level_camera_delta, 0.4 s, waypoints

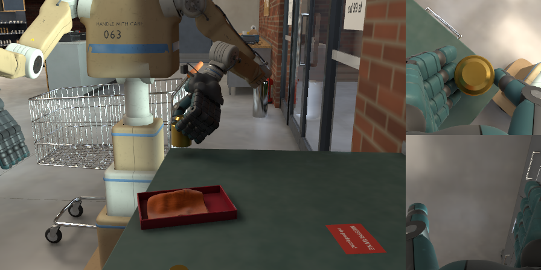R -578 324 962, 0 100 0, 100 0 -9, 156, tips 0 -96 181, 43 93 184, 14 93 184, -14 93 184, -43 93 184. L -61 312 1166, -48 80 -36, -61 -1 79, 55, tips 0 44 180, 43 -37 184, 14 -37 184, -14 -37 184, -43 -37 184. Camera 401, 0 28 96, 100 1 0

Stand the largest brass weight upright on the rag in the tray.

R500499501500500500500 L501489499500500501486t500473493i500513497m500513497r500513497l500513497
